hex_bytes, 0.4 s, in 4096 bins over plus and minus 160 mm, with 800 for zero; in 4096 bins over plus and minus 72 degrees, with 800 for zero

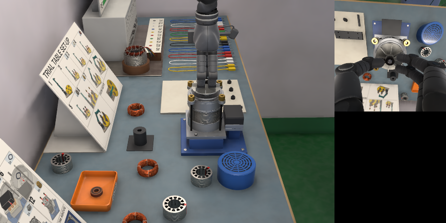R 95 528 1006, 0 100 0, -3 0 -100, 26, tips 0 -25 159, 15 23 160, -15 23 160. Base. Camera 727, -2 53 85, 100 3 0

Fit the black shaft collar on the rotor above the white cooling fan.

804804817800800800DD58008398018007C27FF8007CE7FF800800800
